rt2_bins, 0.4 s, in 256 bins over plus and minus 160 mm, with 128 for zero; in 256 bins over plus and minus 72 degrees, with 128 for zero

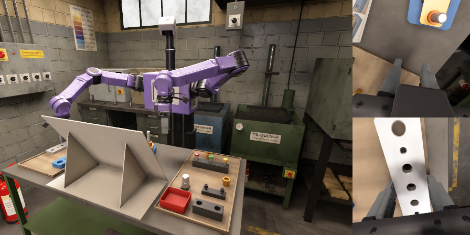R 573 -358 26, -1 0 -100, 8 -100 0, 56. L 457 191 156, 0 0 -100, -92 -38 0, 35. Base. Camera 1122 577 453, -85 -43 -30, -45 89 -1

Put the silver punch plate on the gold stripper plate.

0 128 128 128 128 128 128 131 127 199 109 128 128 127 170 128 128 128
